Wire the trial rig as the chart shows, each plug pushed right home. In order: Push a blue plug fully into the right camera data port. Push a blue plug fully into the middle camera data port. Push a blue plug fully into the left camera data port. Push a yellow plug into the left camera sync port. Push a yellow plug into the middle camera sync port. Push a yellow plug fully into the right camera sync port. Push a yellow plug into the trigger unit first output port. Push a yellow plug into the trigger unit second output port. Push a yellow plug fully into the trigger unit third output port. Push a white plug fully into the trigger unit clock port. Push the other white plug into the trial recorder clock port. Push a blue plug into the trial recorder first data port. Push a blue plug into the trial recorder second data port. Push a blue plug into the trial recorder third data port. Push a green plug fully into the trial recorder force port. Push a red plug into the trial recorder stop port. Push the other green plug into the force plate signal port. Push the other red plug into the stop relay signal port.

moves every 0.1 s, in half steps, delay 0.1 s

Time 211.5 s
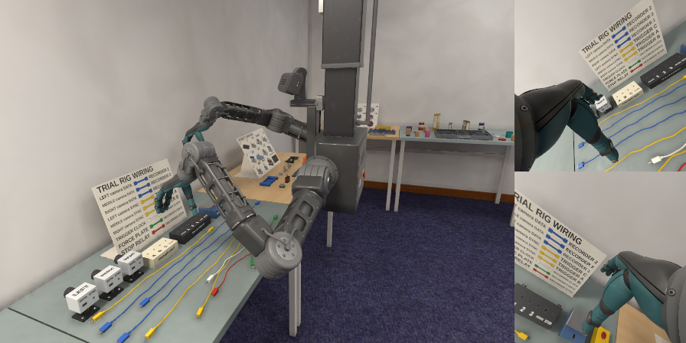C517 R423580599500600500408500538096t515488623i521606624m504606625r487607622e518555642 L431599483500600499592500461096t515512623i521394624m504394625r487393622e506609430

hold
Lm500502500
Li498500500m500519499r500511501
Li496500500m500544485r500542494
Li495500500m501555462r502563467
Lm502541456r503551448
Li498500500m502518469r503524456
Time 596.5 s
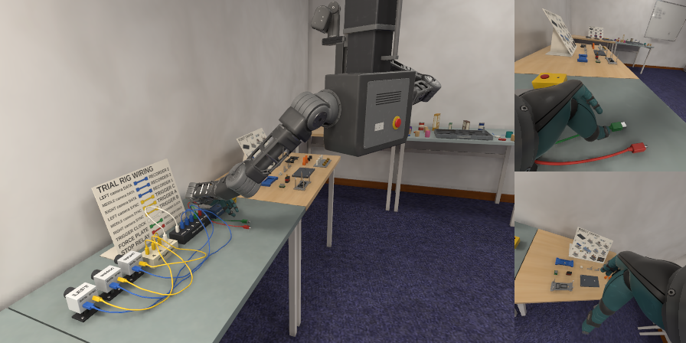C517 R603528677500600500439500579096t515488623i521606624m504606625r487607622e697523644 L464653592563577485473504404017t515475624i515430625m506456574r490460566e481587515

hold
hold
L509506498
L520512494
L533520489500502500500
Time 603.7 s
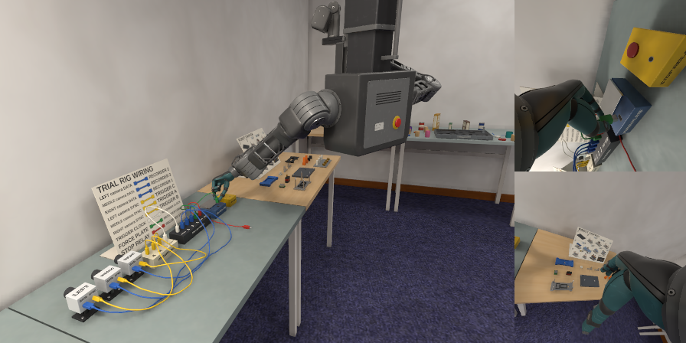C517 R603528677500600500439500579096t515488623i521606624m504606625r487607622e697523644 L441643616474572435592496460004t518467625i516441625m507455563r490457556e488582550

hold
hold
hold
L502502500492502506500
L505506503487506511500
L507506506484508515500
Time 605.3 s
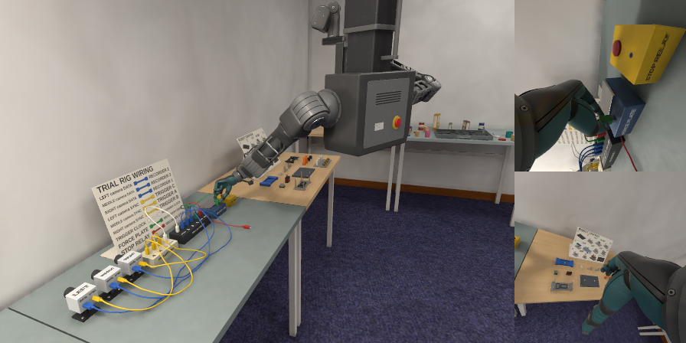C517 R602528677500600500439500579096t515488623i521606624m504606625r487607622e697523644 L442646617464561429589501455004t517467625i516441625m507455563r490457556e493583556

Lt502483494i503518493
Lt502481494i503519493
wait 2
L503504495503500505500t504471487i506529486m500500501
L504506491506500510500t506460479i509539477
L506510491506500510500t506460478i509539476
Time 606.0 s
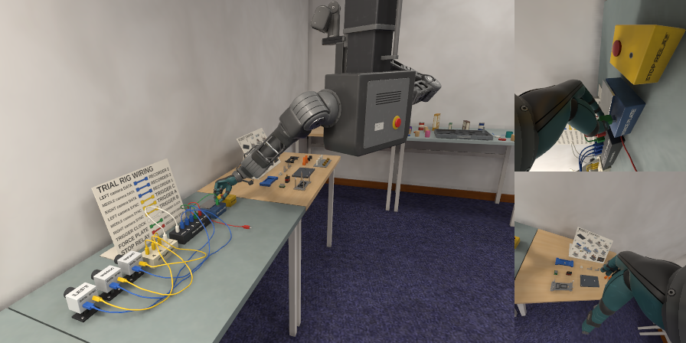C517 R603528677500600500439500579096t515488623i521606624m504606625r487607622e697523644 L442646617463561430589502455003t517466625i516441625m507455563r490457556e493583555

L504514493504500509500t505460478i509540475
L504516493504500509500m500500499
L504516491505500507500
L504516491503500505500
L502518490
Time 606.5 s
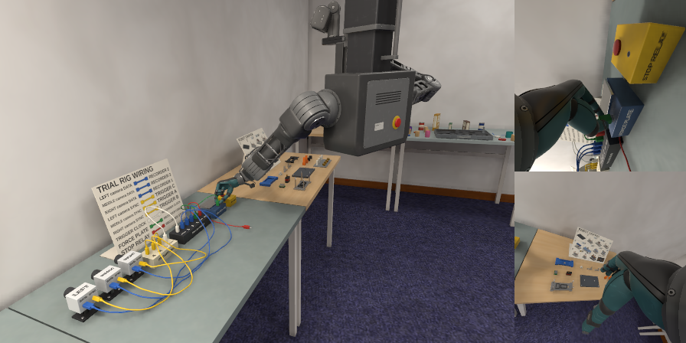C517 R602528677500600500439500579096t515488623i521606624m504606625r487607622e697523644 L443647616458561433589512455002t517464624i516441626m507455563r490457556e493585553

L502520490500500502500
L502520490t508462479i510542474
L502520490
L502516490
Lt508464480
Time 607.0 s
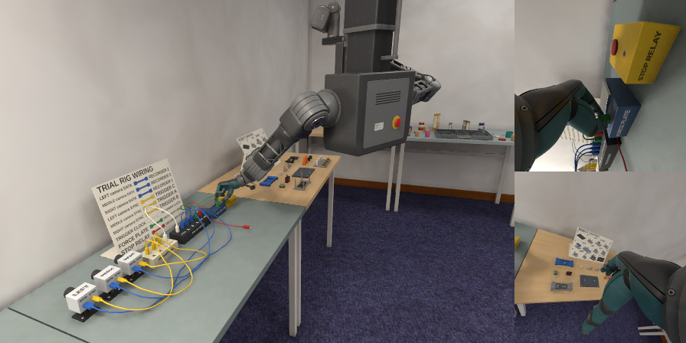C517 R602528677500600500439500579096t515488623i521606624m504606625r487607622e697523644 L443649616456561434588514455001t516463623i515439626m507455563r490457556e494585553

L502514490
hold
hold
hold
L501508494t505480492i505524490
L500502498500500500500t499500500i500501500
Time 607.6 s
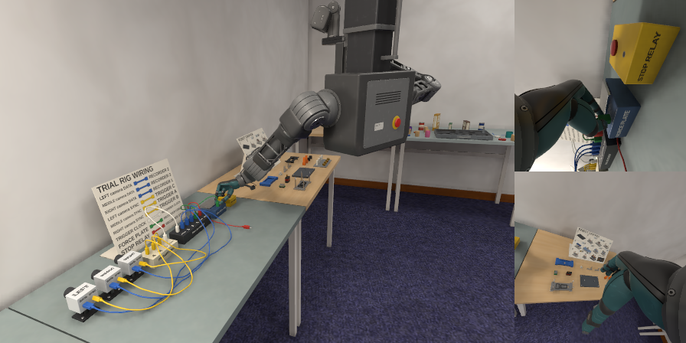C517 R602528677500600500439500579096t515488623i521606624m504606625r487607622e697523644 L443649616456561434588514455001t515463623i515439626m507455563r490457556e494585554

L500502498t500502500i500498500
L502500500t500503500i500496500
L508494510t501509500i500493499m500500502r500501502
L517480524t500510500i500493499m500503504r500502506
L524460538t500507500i500496499m500500505r500503507
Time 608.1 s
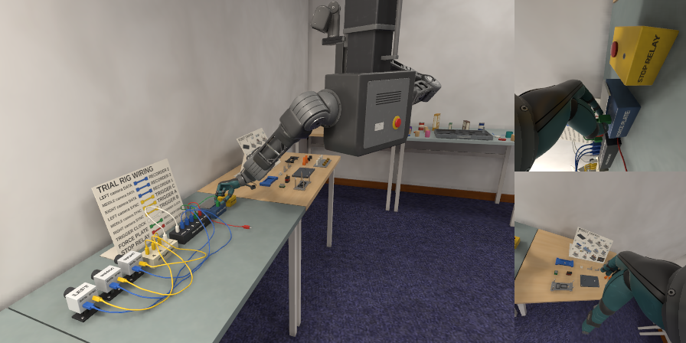C517 R602528677500600500439500579096t515488623i521606624m504606625r487607622e697523644 L444648618456561434588514455011t516470624i515433626m507455564r490457557e495585554

L526442541500502498500t500502500i499500500m499500506r500502506
L523438524505508487500i500502500m499500506r500501504e467488482
L516446500507516477500m500501505r500500503
L511458480509522471500
L510468476511522470500i500501500m500500502
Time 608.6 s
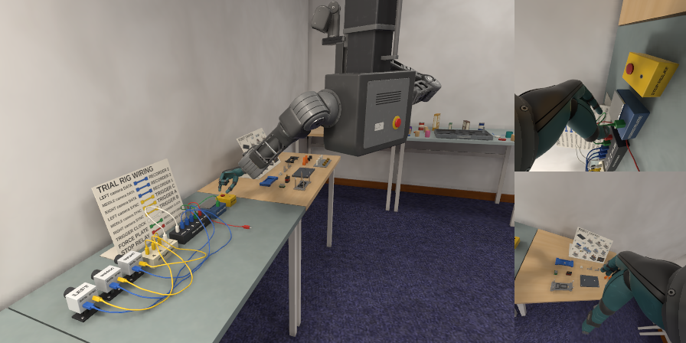C517 R602528677500600500439500579096t515488623i521606624m504606625r487607622e697523644 L449635623458567439586507449015t515474624i515431625m506457572r490460565e490582553

L508474475511522468500m500499502
L506476475511522470500
L504478472511522470500
L507482471511522470500
L507486469511522470500
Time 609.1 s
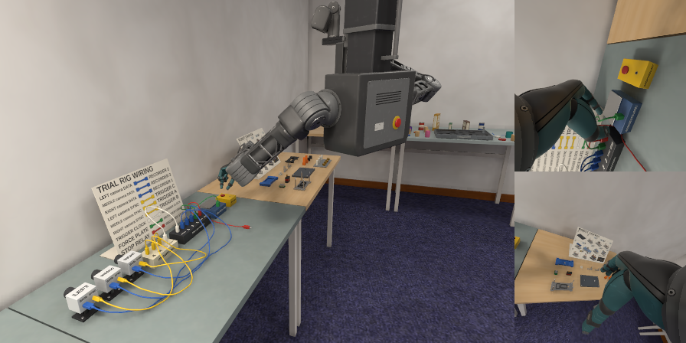C517 R603528677500600500439500579096t515488623i521606624m504606625r487607622e697523644 L452630617468583454573491433015t515474624i515432625m507456574r490460566e480583533

L507488469511522470500
L508490467511522468500e475480431
L508494465511522468500
L506496463511522470500
L508498463511522470500
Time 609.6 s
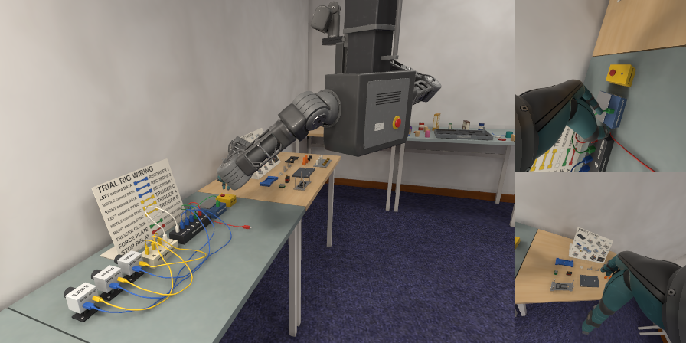C517 R602528677500600500439500579096t515488623i521606624m504606625r487607622e697523644 L455628609484593467554480418015t515474624i515432625m507456574r490460566e474579515

L508498463511522470500
L508498465511522468500
L506498464511522468500
L508500465511522470500
L508500463511522470500
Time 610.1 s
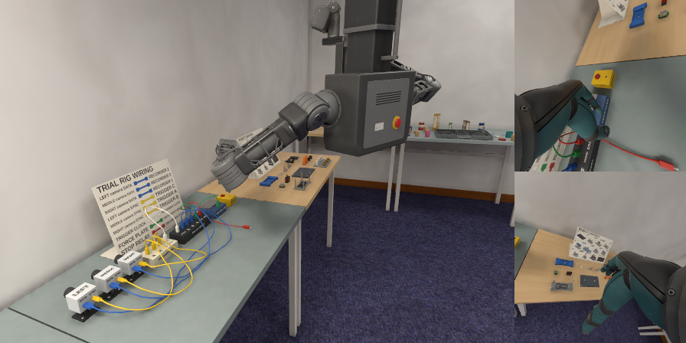C517 R603528677500600500439500579096t515488623i521606624m504606625r487607622e697523644 L458628600504597477531477408015t515474624i515432625m507456574r490460566e471573499

L508500465511524470500
L506500464511524468500
L508502465511522468500
L508508465511522468500
L508518467511522470500
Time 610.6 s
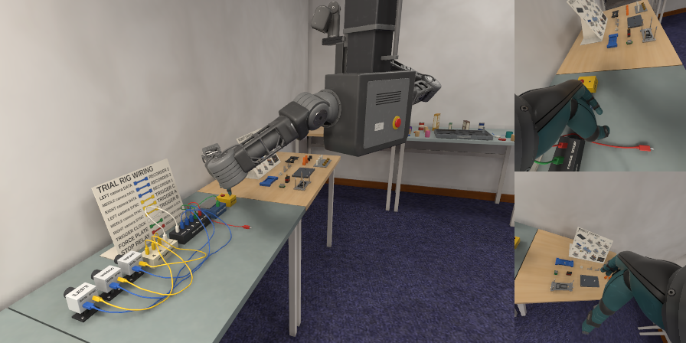C517 R603528677500600500439500579096t515488623i521606624m504606625r487607622e697523644 L461628591526595483506481402015t515474624i515432625m507456574r490460566e471568490

L507528469511522470500
L507534469511522470500
L507542469509522469500
L507546471511522470500
L508552473511522470500
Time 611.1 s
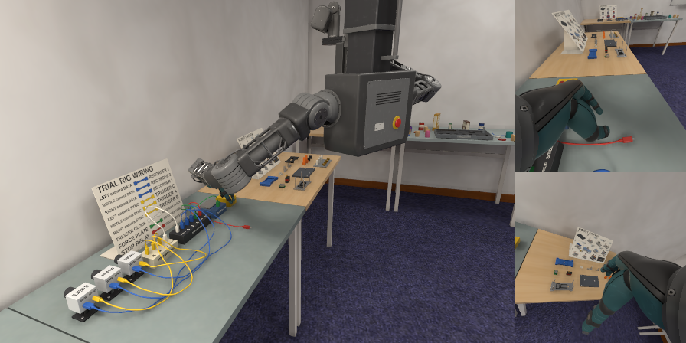C517 R603528677500600500439500579096t515488623i521606624m504606625r487607622e697523644 L463636583548586484483491402015t515474624i515432625m507456574r490460566e474572489

L508558473511522472500
L511564480507516477500
L511564486506510485500
L510554492501506494500
L505540497
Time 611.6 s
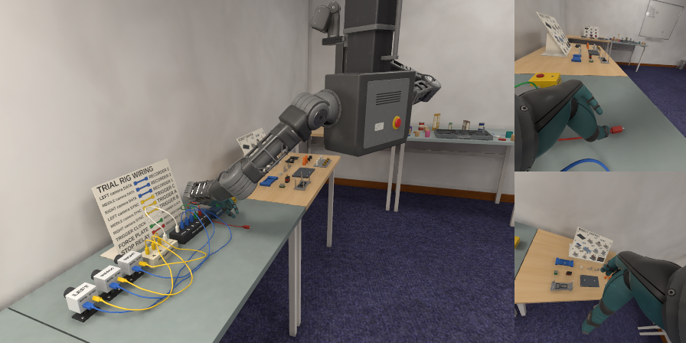C517 R603528677500600500439500579096t515488623i521606624m504606625r487607622e697523644 L466650578562577483469504405015t515474624i515432625m507456574r490460566e478582499

L500520500
L500508500
hold
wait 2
L511504496
L522510493500502500500
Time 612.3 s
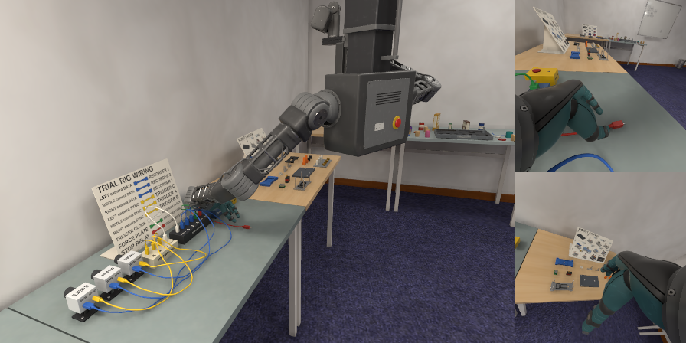C517 R603528677500600500439500579096t515488623i521606624m504606625r487607622e697523644 L467654578561577482468503405015t515474624i515432625m507456574r490460566e479584502

L535518490e506502481
L537522490500502500500
L533530489
L522534493500502500500
L515530495
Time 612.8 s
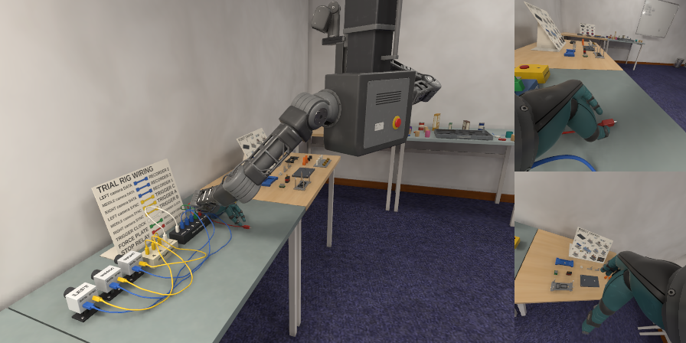C517 R603528677500600500439500579096t515488623i521606624m504606625r487607622e697523644 L474659575561577481467503406015t515474624i515432625m507456574r490460566e481585498

L506522499
L502512498
Lt499500501
hold
Lt497501501
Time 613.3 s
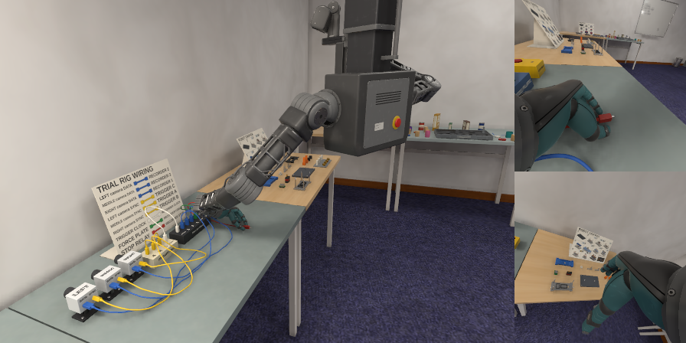C517 R602528677500600500439500579096t515488623i521606624m504606625r487607622e697523644 L476663575561577480466503406015t517474624i515432625m507456574r490460566e483586500

hold
Lt496501500
hold
Lt497495500i500504500
Lt498495500
Lt498495500i500504500
Lt498493499i500505500
hold
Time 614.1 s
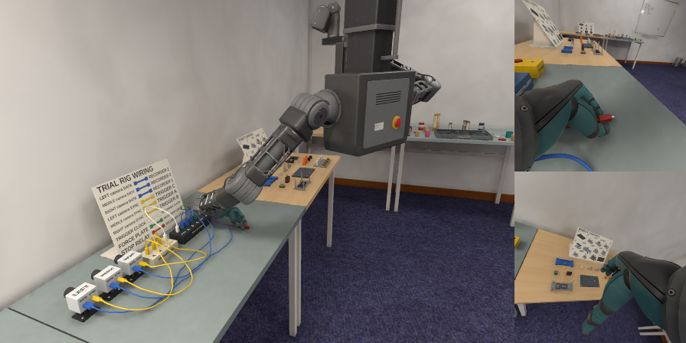C517 R602528677500600500439500579096t515488623i521606624m504606625r487607622e697523644 L476663574561577480466503406010t517471625i515435625m507456574r490460566e482586500

Lt497494499i500505500
L502504500t497495500i500505500
Li501505500
Lt497499499i500502499
Lt498492497i501508497m500500499r500500499
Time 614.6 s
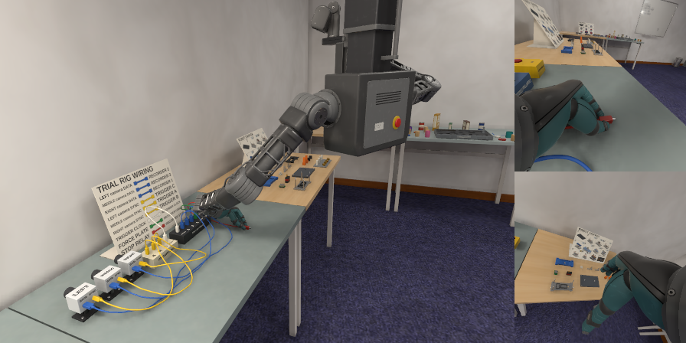C517 R602528677500600500439500579096t515488623i521606624m504606625r487607622e697523644 L476663575561577480466503406003t518466625i516440626m507456574r490460566e483586500

Lt499485494i503515494m500500497r500500497
Lt499481493i503518493
Lm500500497r500500497
Lm500500497r500500497
Lm500500497
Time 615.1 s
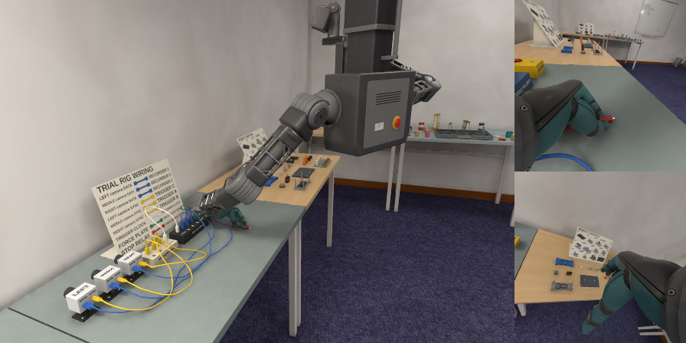C517 R603528677500600500439500579096t515488623i521606624m504606625r487607622e697523644 L476663574561577480466503406001t518465624i516443625m507456571r490460563e483587500

Lm500500497r500500497
hold
L502500500m500500497r500499497
L504486499
L506466499
L503440503499498504500t500488496i502511496m500500497r500499498
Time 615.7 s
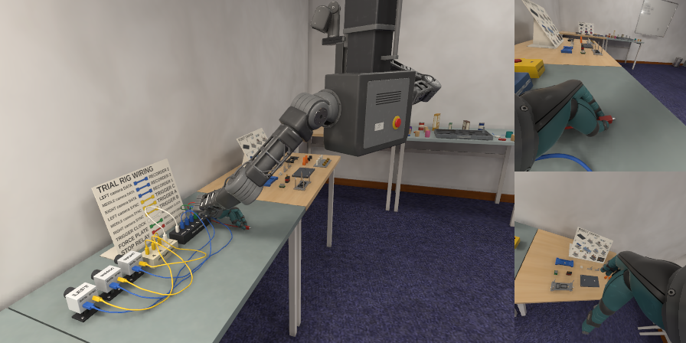C517 R603528677500600500439500579096t515488623i521606624m504606625r487607622e697523644 L476663574561577480466503406001t517465624i516442625m507456566r490459558e483586499

L502422511500496510500t499493498i501507498
L499408522499492520500t500493498r500499499
L496402534499488531500m500499499r500499500e470440452
L493402541498486534500t500492497i501509497
L492406545498486534500t500493498i501508498
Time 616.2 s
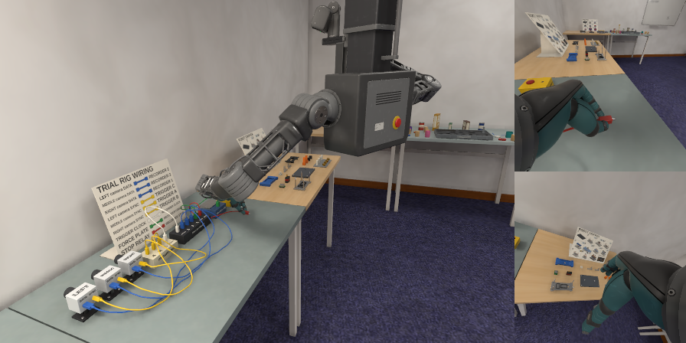C517 R603528677500600500439500579096t515488623i521606624m504606625r487607622e697523644 L476643579551584483471498404002t517465624i516441625m507455563r490458556e478576487

L491416547498486534500t500492497i501509497
L491426549500486535500t500492498i501508497
L488440551500486535500
L488456555498486536500
L486478560498486536500
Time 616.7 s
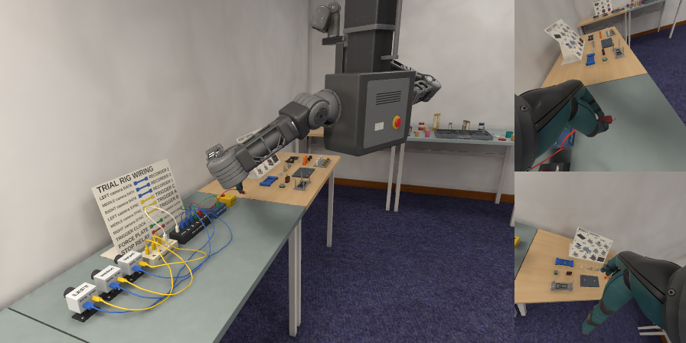C517 R603528677500600500439500579096t515488623i521606624m504606625r487607622e697523644 L473624591524596487485490402002t517465624i516442625m507455563r490457556e472566486

L483492564498486536500
L483500564498486534500t501490497i501509497
L483500564500486537500t502488496i502511496
L483502564500486537500t502487496i502513496
L483502564498486536500t501485495i502515495
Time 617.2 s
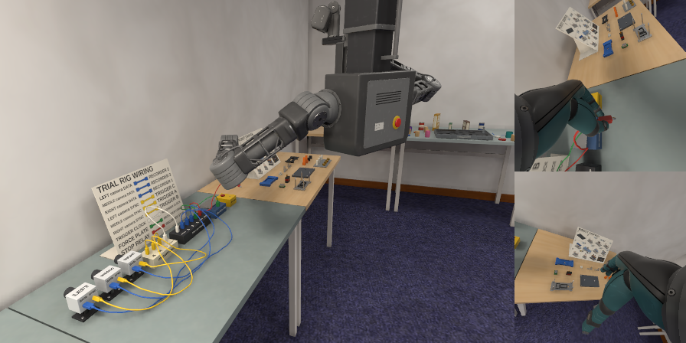C517 R603528677500600500439500579096t515488623i521606624m504606625r487607622e697523644 L467621607495599487501487401002t517465624i516442625m507455563r490457556e471572499

L483504566498486536500t501483494i503516494
L483504566497486538500i503517493
L483506564497486538500
L483508564498486536500
L484518562498486536500
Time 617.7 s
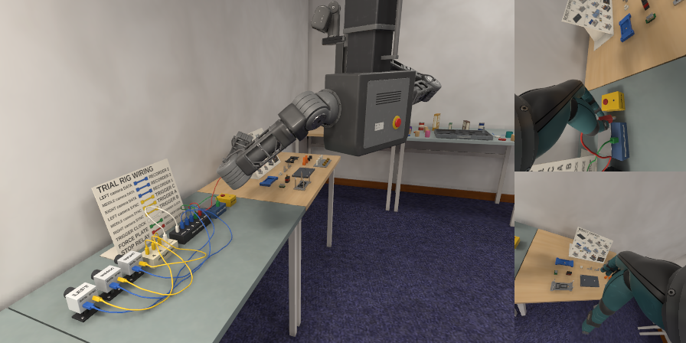C517 R603528677500600500439500579096t515488623i521606624m504606625r487607622e697523644 L462621623466592483518488402001t518465624i516442625m507455563r490457556e474579517

L484528560498486536500
L487538559497486538500
L485546556497486538500
L486554552498488536500
L487560548498488534500
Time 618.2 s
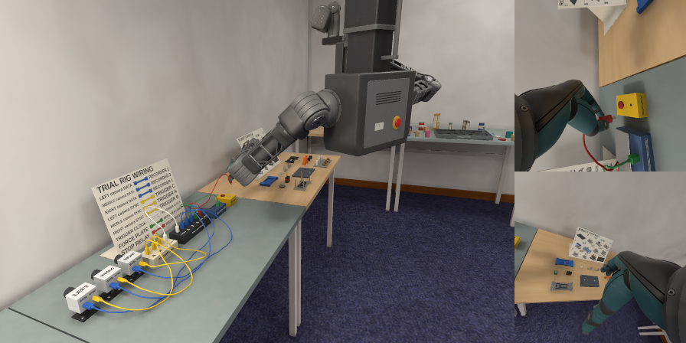C517 R603528677500600500439500579096t515488623i521606624m504606625r487607622e697523644 L457627638441577475533495406001t518465624i516442625m507455563r490457556e482584537

L490566535498492526500
L495568523498494516500
L494558507
L498542500500500502500
L498522498t500485495i502514495
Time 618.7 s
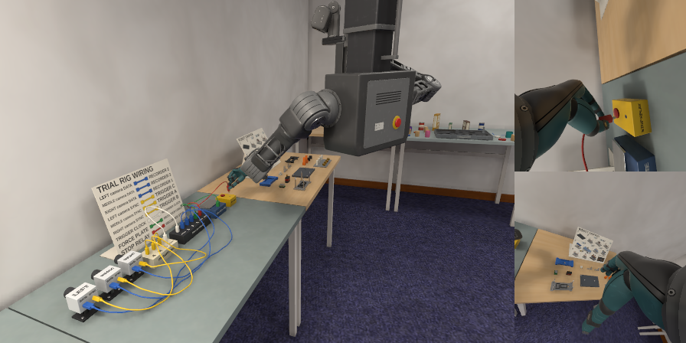C517 R603528677500600500439500579096t515488623i521606624m504606625r487607622e697523644 L454641647429564470540501408001t518465624i516442625m507455563r490457556e493586550

L500510498t499491497i501508497
Lt499493498i501506498
Li501507498
hold
hold
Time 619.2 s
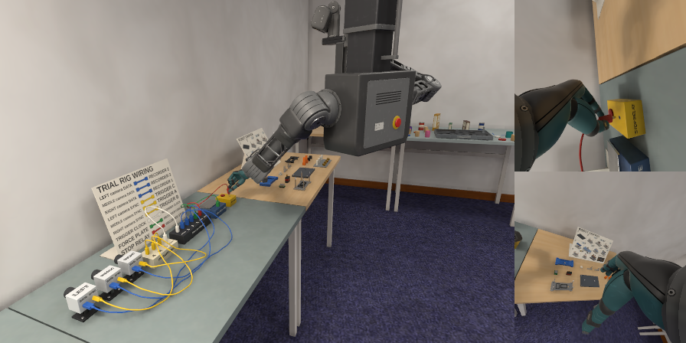C517 R603528677500600500439500579096t515488623i521606624m504606625r487607622e697523644 L454644646429564471539501408002t518465624i516441625m507455563r490457556e493586550

hold
hold
hold
hold
hold
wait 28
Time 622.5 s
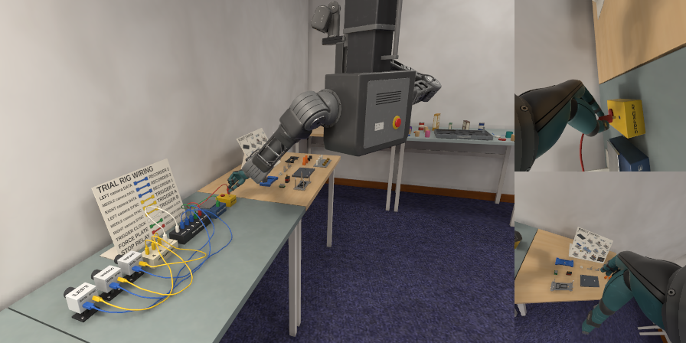C517 R603528677500600500439500579096t515488623i521606624m504606625r487607622e697523644 L454644646429564471539501408002t518465624i516441626m507455563r490457556e493586550

hold
hold
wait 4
L504502501494500507500
L506506501491500512500
L510506502491500514500
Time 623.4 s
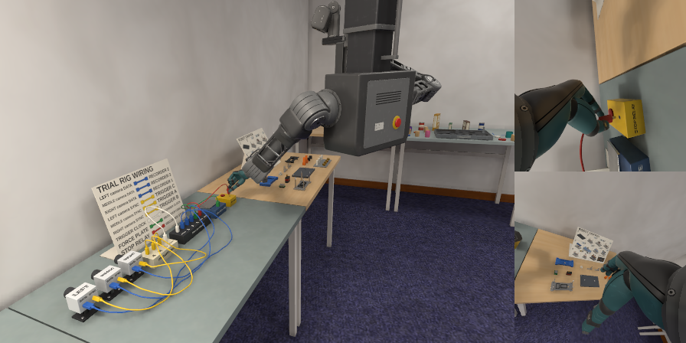C517 R602528677500600500439500579096t515488623i521606624m504606625r487607622e697523644 L454644646428563470539501408002t518465624i516441626m507455563r490457556e494586551

L506506499491500512500
L504508499
L500510500
L500512500
L500510500
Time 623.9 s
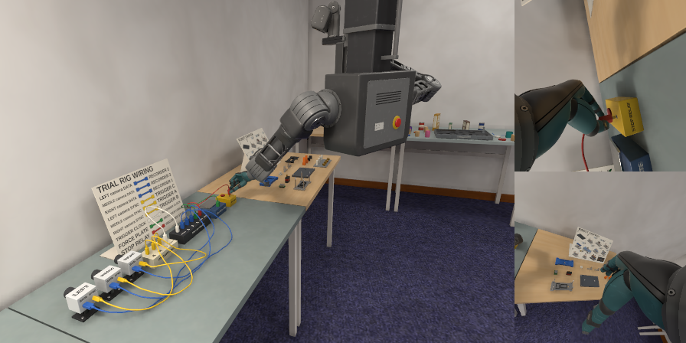C517 R603528677500600500439500579096t515488623i521606624m504606625r487607622e697523644 L455645646423555466539499408002t518465624i516441626m507455563r490457556e497587554

hold
L500506498t501492497i501509497
L500504498t502490497i502511496
Lt502488496i502513495
Lt502486496i503514495
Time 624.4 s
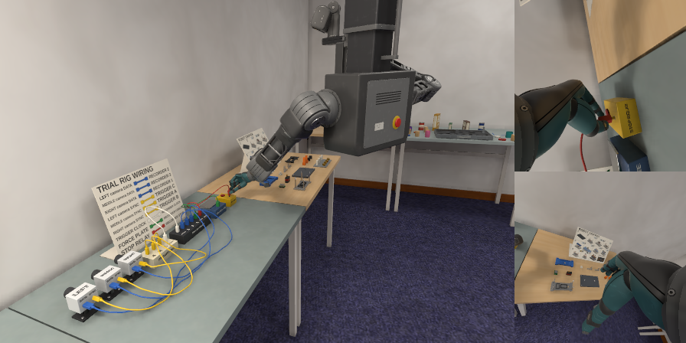C517 R602528677500600500439500579096t515488623i521606624m504606625r487607622e697523644 L455646647423555467539499408002t517465624i516442625m507455563r490457556e498587555

Lt502484494i503515494
Lt502482494i503517494
Li502517493
hold
L499504496502500500500t503473488i505527487m500501501
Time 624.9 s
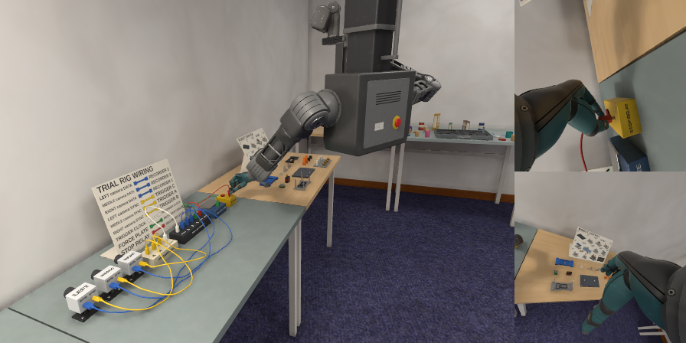C517 R603528677500600500439500579096t515488623i521606624m504606625r487607622e697523644 L455646647423555467539499408001t517464624i516442625m507455563r490457556e497587555

L497504495506500499500t505462479i508537478
L497506493510500500500t505462478i508537477
L500510492510500500500t505461478i508538476m500500499
L500514490508500502500i509538476
L500516490508500502500t506463479i509539476
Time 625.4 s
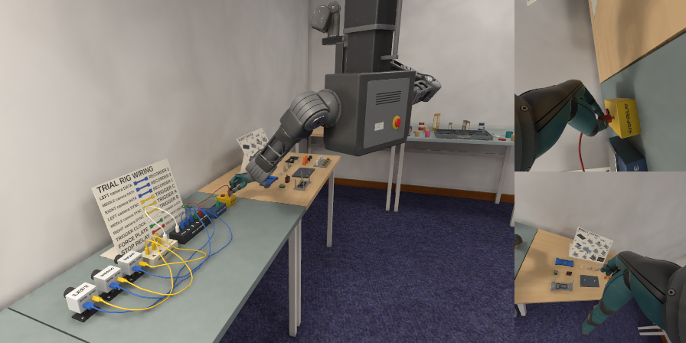C517 R602528677500600500439500579096t515488623i521606624m504606625r487607622e697523644 L455647646423556470539504408000t517463623i516442625m507455564r490457556e497588552

L500518490505498503500
L500520490504498501500
L500520490502500500500
L498520489
L498518491
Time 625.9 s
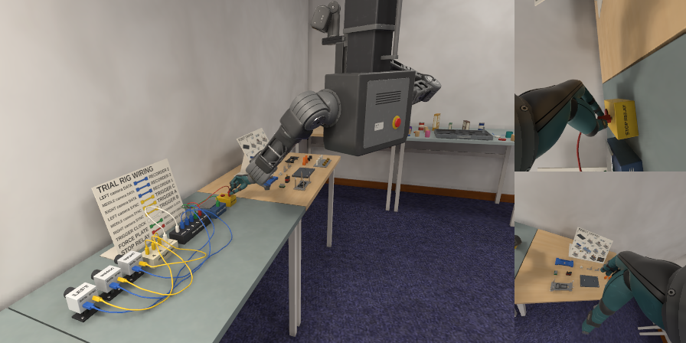C517 R602528677500600500439500579096t515488623i521606624m504606625r487607622e697523644 L455648646422556473539510408000t516462623i516441625m507455563r490457556e497589551

L497518493
hold
L498516489
hold
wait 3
L499508496t504481492i504523490
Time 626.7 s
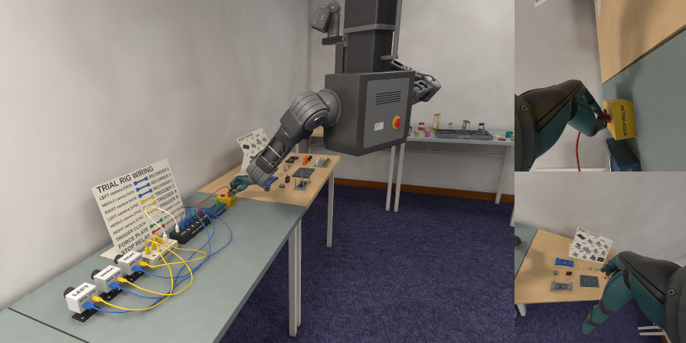C517 R602528677500600500439500579096t515488623i521606624m504606625r487607622e697523644 L455649646421556473538510408000t515461623i516441625m507455563r490457556e497589551

L500502500500500500500t499500500i500501500
L500502500t500502500i499498500
L504502501t499503500i497496500
L511494505t500511500i498490499m500500502r500501502e497496505
L524482510t500515500i499487499m500503504r500501505
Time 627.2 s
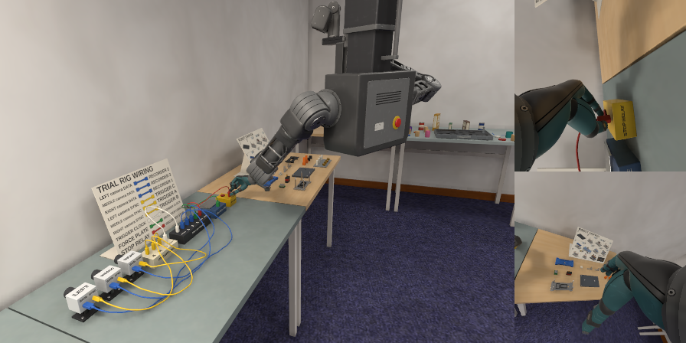C517 R603528677500600500439500579096t515488623i521606624m504606625r487607622e697523644 L456649646421556473538510408004t515465623i516437626m507455563r490457556e498589552

L538464515t500511501i500492500m499501507r500501505
L546448513i500498500m499500506r500501506
L554434506m500500506r500501505
L561428493m500500505r500501504
L570428483i500501500m500500502
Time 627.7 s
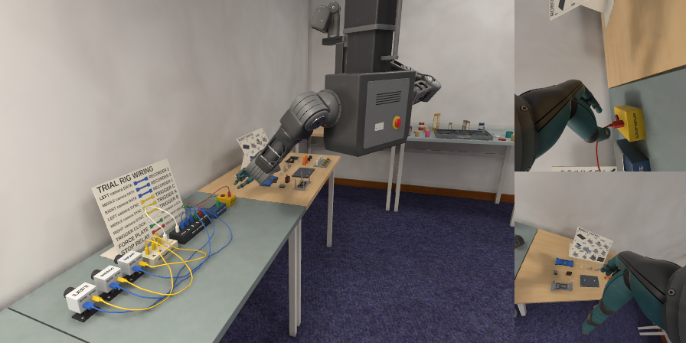C517 R603528677500600500439500579096t515488623i521606624m504606625r487607622e697523644 L467637648421556474538511408020t515478624i515428625m506457571r490459564e497588552

L574434474m500499502
L567442474e496502491
L559450476
L545460482
L534472485
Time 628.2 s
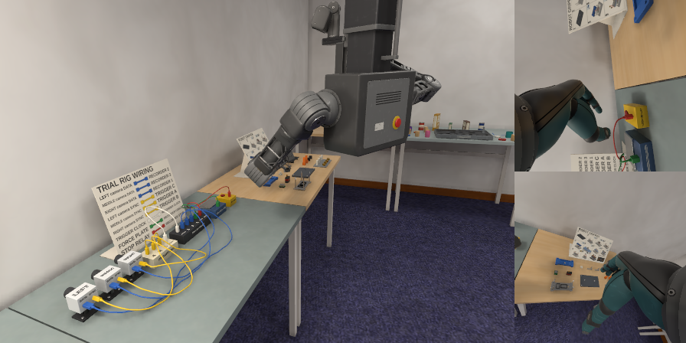C517 R603528677500600500439500579096t515488623i521606624m504606625r487607622e697523644 L483622642421556474538511408020t515478624i515428625m506457574r490460566e496590548

L518486492
L507494497498500502500
hold
hold
hold
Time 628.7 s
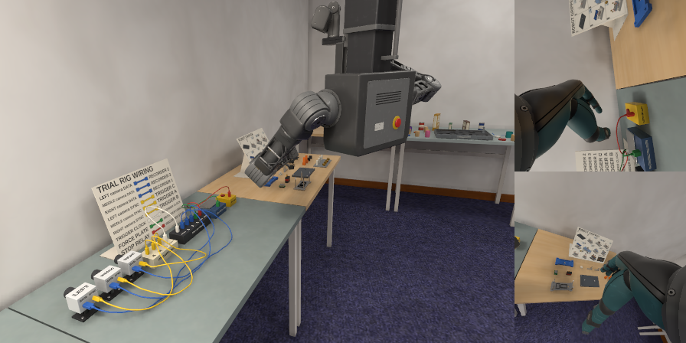C517 R603528677500600500439500579096t515488623i521606624m504606625r487607622e697523644 L487619641421555473538510408020t515478624i515428625m506456574r490460566e496590548

hold
hold
hold
hold
hold
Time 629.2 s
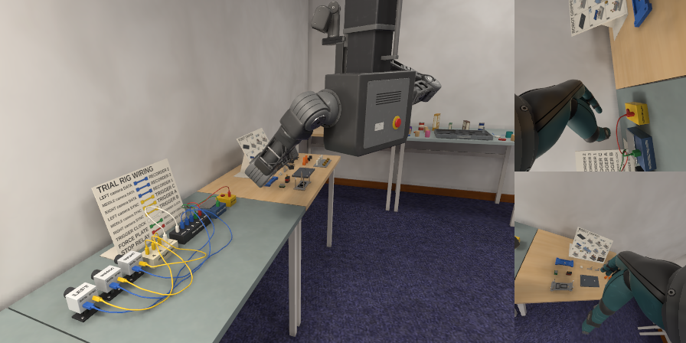C517 R603528677500600500439500579096t515488623i521606624m504606625r487607622e697523644 L487619641421555473538510408020t515478624i515428625m506456574r490460566e496590548

hold
hold
hold
hold
hold
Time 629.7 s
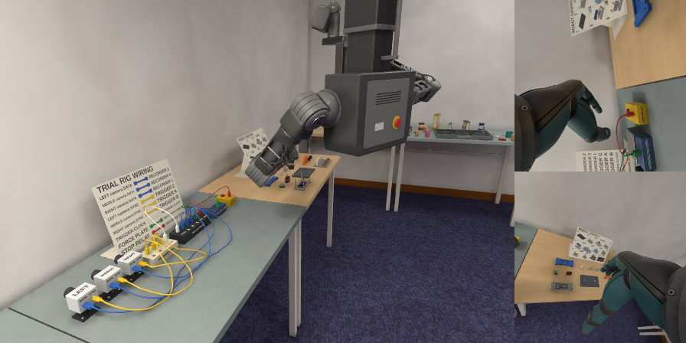C517 R603528677500600500439500579096t515488623i521606624m504606625r487607622e697523644 L487619641421555473538510408020t515478624i515428625m506456574r490460566e496590548

done
